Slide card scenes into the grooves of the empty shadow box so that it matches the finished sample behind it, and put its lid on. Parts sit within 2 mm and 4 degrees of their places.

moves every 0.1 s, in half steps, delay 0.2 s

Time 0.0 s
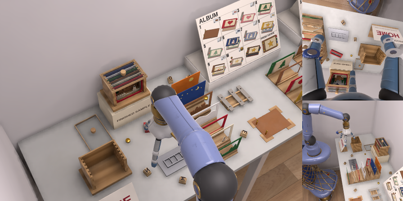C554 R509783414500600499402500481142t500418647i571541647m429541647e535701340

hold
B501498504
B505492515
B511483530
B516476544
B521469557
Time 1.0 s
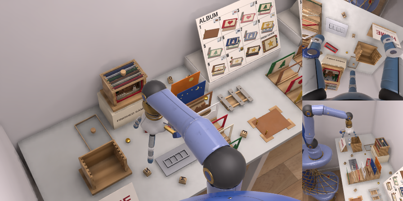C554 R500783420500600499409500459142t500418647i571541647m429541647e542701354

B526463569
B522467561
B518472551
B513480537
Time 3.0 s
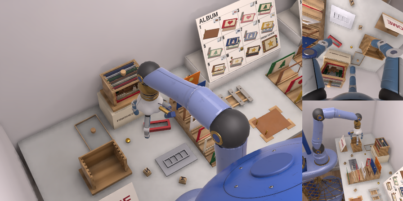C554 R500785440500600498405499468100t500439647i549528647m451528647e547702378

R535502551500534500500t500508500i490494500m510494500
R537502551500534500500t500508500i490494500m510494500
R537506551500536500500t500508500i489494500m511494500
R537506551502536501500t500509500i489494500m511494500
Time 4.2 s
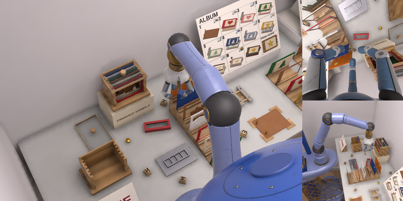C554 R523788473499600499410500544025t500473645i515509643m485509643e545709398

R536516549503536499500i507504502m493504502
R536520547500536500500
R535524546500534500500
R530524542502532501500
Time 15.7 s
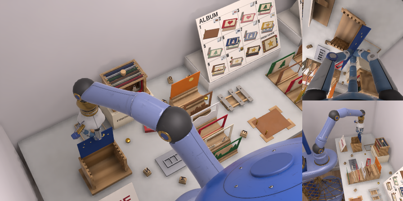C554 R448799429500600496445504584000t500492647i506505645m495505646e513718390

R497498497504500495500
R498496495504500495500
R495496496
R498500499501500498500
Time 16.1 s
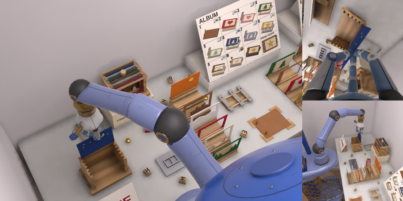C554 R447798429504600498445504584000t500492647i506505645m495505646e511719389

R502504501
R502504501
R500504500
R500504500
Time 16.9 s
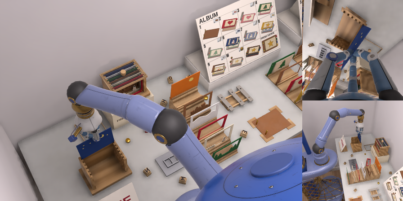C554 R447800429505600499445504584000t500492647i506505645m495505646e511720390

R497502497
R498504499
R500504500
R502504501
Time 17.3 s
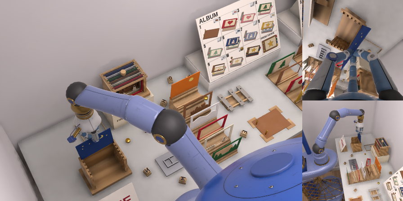C554 R446800428505600499445504584000t500492647i506505645m495505646e510720389

hold
R502504501
R502506501499500502500
R502506501
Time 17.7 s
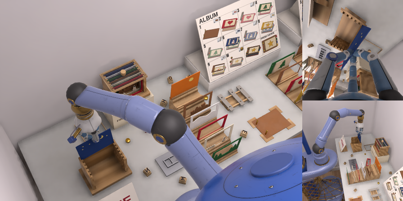C554 R446801428505600499445504584000t500492647i506505645m495505646e510720390

R502506501499500504500
R503508503497500503500
R503508503497500503500
R503508503
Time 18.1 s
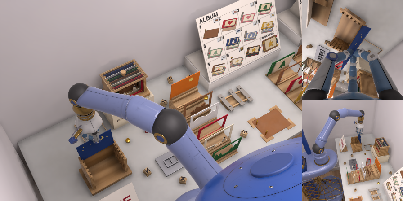C554 R447803429503600497445504584000t500492647i506505645m495505646e511720390

R504506501499500504500
R506508502
R506508502499500504500
hold
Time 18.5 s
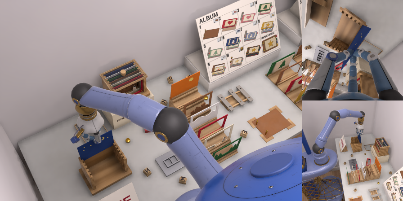C554 R448804429501600496445504584000t500492647i506505645m495505646e512720391

hold
R500500500
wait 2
R500502500t500513493
R500504500
R501506498
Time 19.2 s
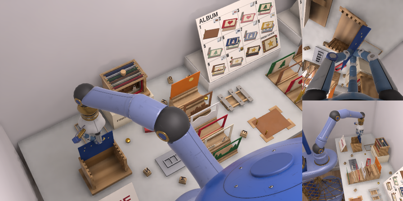C554 R448805429500600496445504584000t500492647i506505645m495505646e512719391

R503508499
R502510501
R499512502
R500512500
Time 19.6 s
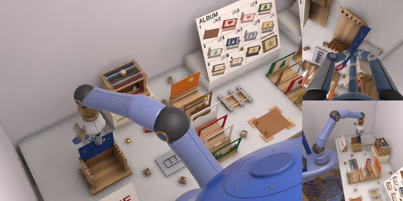C554 R448807429500600496445504584000t500492647i506505645m495505646e512720391

R500510500
R502510501
R502512501
R502512501
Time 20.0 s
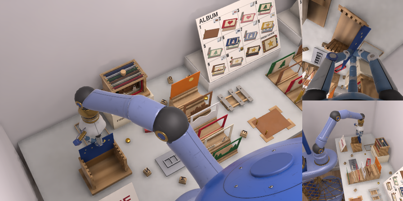C554 R448809429500600496445504584000t500492647i506505645m495505646e511720392

R500510500
R500510500
R500512500
R500512500
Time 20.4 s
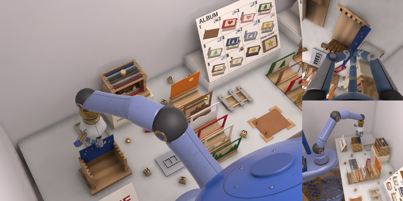C554 R448812429500600496445504584000t500492647i506505645m495505646e511721392

R500512500
R500510500
R500510500
R500510500
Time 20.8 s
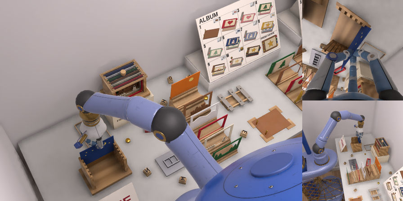C554 R448814429500600496445504584000t500492647i506505645m495505646e510722392

R502512501
R502512501
R500510500
R500510500
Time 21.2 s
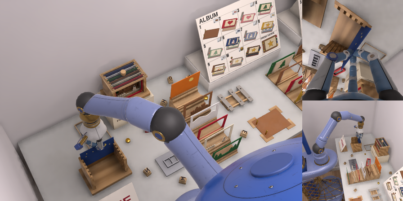C554 R448817429500600496445504584000t500492647i506505645m495505646e510722393

R500512500
R502514501
R502512501
R502510501
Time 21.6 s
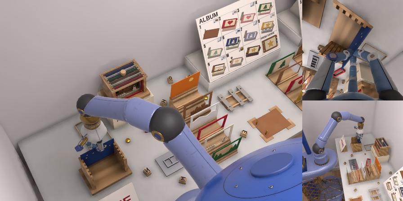C554 R448819429500600496445504584000t500492647i506505645m495505646e509723393

R500508500
hold
hold
R502500501t500512493i487491491m513491490
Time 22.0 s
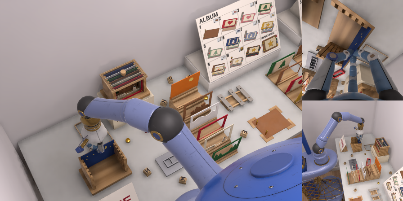C554 R448822429500600496445504584000t500492647i506505645m495505646e508724394

Rt500506497i494496496m507495496
Rt500499500i499500500m500500501
Ri501501500m499501500
Rt500499500i501501500m498501500
Rt500498499i502501499m497501499
Rt500497500i502501500m497501500
Rt500495499i504501500m494502500
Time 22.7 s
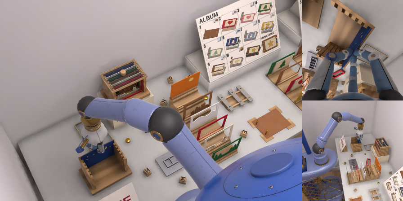C554 R448821429500600496445504584004t500490647i508507646m493506646e509724394

Rt500496500m494501501
Ri503500501m493501501
hold
Rm495501501
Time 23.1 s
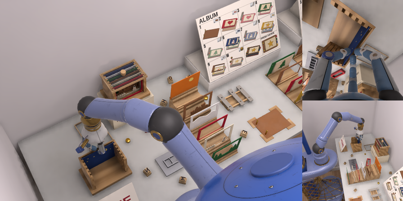C554 R448821429500600496445504584012t500485646i512507646m489507646e509724394

Ri501500500
Ri502500500m497501501
hold
Rt500499500i502501501m497501502
R500496500t500493500i506504501m492505502
R500490500t500488500i511507500m485508501
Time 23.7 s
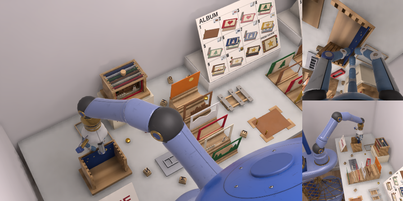C554 R448821429500600496445504584015t500485647i513507646m486508646e509723393

R499480502t500485500i514508500m483510500
R499466502i510506500m491506499
R505450504m498502499
R515438505
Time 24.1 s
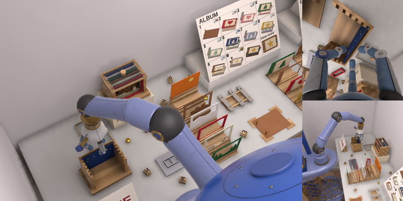C554 R448817430500600496445503584046t500470647i525515647m470516647e510722393

R537444515
R563460525
R582476533
R591488537
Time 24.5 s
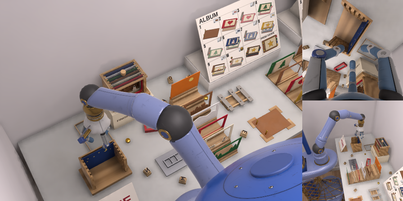C554 R456806433500600496445503584048t500468647i527516647m472516646e517717391

R593494537499500497500
R595498536
R594500535501502498500
R592502535
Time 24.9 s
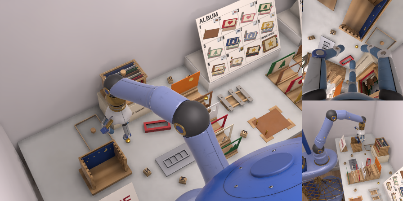C554 R475805440500600496445504584048t500468647i527516647m472516646e527711391

R591500537
R593500537
R593500537
R593498537
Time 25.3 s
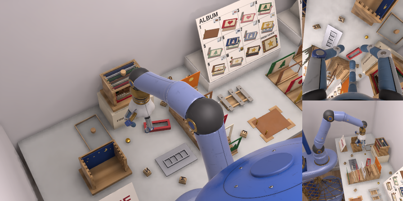C554 R495805448500600496446503584048t500468647i527516647m472516646e535708391

R592498539501502498500
R592498541
R592498541
R594500540501500498500
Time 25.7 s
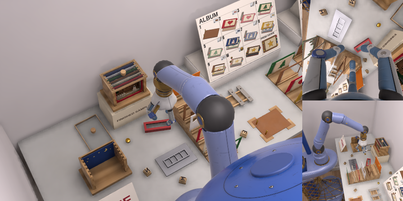C554 R514805456500600496447503584048t500468647i527516647m472516646e541707392

R593500537
R594500535
R594500535
R592500535
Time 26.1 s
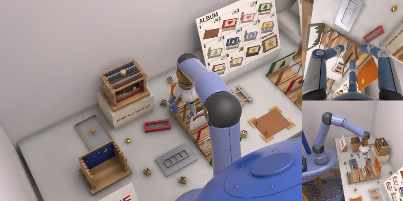C554 R534805464501600496446503584048t500468647i527516647m472516646e546708395

R577514529
R553536519
R528548512
R509548505
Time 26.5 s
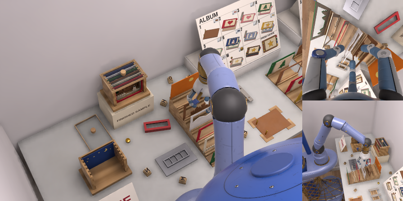C554 R550808470501600496447504584048t500468647i527516647m472516646e550710401

R502538501
R500526500
R499514502
hold
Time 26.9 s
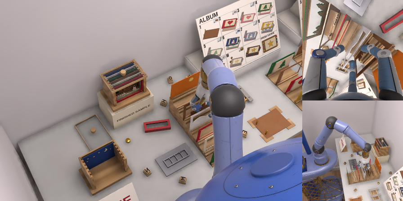C554 R552816471501600496447504584048t500468647i527516647m472516646e549712405

hold
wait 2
R500502500t500503500i497498500m502499500
Rt500505500i495497500m504498500
R500502500t500505500
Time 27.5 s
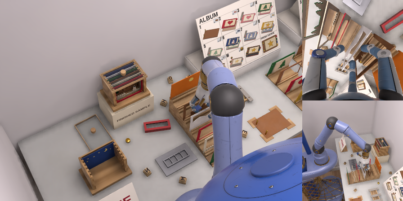C554 R552817471501600497447503584047t500469647i527516647m472516646e549713405

Rt500505500i495497500m504498500
Rt500505500i495497500m504498500
Rt500505500i495497500m504498500
Rt500505500i495497500m504498500
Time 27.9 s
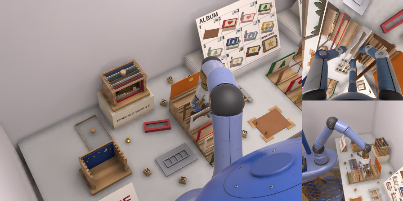C554 R552818471501600496447504584035t500475647i521512647m476514646e549713405

Rt500505500i495497500m504498500
Rt500505500i495497500m504498500
Rt500505500i495497500m504498500
Rt500505500i495497499m504498500
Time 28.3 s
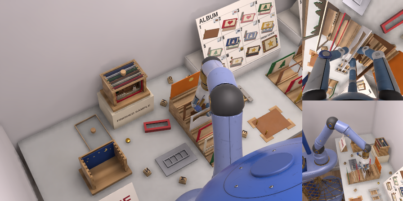C554 R552818471501600496447504584023t500481647i516509647m481511646e549713405

Rt500505500i495497499m504497500
Rt500505500i495497500m504497500
Rt500505500m504497500
Rt500505500i496498500m504498500
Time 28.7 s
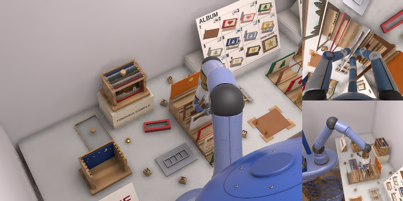C554 R552818471501600496447504584011t500487647i510506646m485509647e549713405

Rt500501500i499499500m504498500
Rm504498500
Rt500499499m504497500
Rm505497500
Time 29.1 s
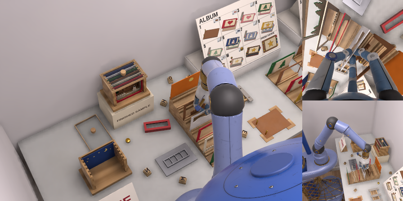C554 R552818471501600496447504584006t500489647i508506647m490506647e549713405

Rm505497500
Ri498499499m501499499
Rt500506497i492496496m505497496
Rt500511495i486492492m511493492
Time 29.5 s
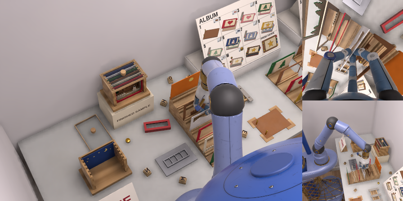C554 R552818471501600496447504584004t500488647i508505647m493504647e549713405

Rt500514493i483490489m515491490
Rt500512494m515491490
hold
Rm515491490
hold
R500494500
R500488500
R501476498
